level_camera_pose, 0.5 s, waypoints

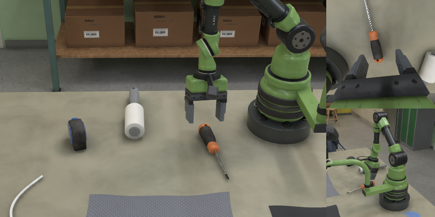R 123 676 1021, 1 97 -23, -97 -5 -22, 70. Camera 756, 1 54 84, 100 -2 0
R531669505501597477403495478070

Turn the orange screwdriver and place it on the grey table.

R535672504505598480403500474070
